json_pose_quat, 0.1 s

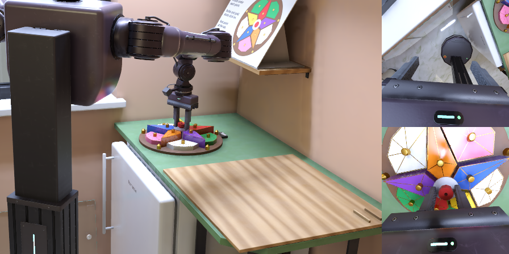R 560 -203 64, 1 0 -100, 36 93 0, 38. L 358 217 415, 0 0 -100, 0 -100 0, 110. Base. Camera -1447 -763 755, 92 24 -32, 27 -96 5
{"right": {"position": [0.560, -0.203, 0.064], "rotation": [0.003, 0.185, 0.983, -0.001], "gripper": 0.038}, "left": {"position": [0.358, 0.217, 0.415], "rotation": [0.000, 1.000, 0.000, -0.001], "gripper": 0.110}, "base": [0.000, 0.000, 0.000]}

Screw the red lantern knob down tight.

{"right": {"position": [0.560, -0.203, 0.065], "rotation": [0.002, -0.001, 1.000, -0.001]}}
